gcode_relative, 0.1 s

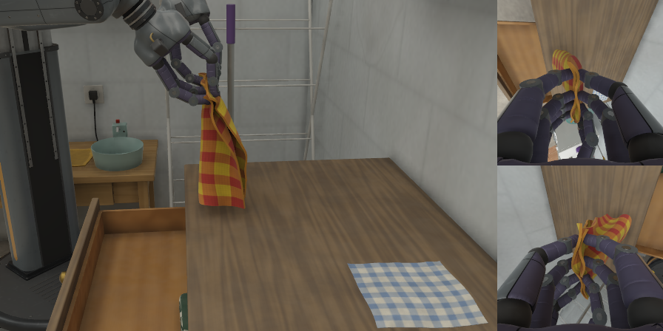R 779 -107 1062, 39 52 -76, -57 -51 -64, 2, tips 22 -7 176, 22 14 176, -22 11 176, -22 -10 176. L 720 -43 1069, 39 13 -91, 64 67 37, 1, tips 22 2 176, 22 -18 176, -22 -17 176, -22 4 177. Camera 1467 -866 1314, -57 73 -38, 79 62 1

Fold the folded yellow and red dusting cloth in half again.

T1 G91 G1 X0.0 Y0.0 Z0.0 A0.0 B0.0 C0.0 S0.0
T2 G91 G1 X0.0 Y0.0 Z0.0 A0.0 B0.0 C0.0 S0.0
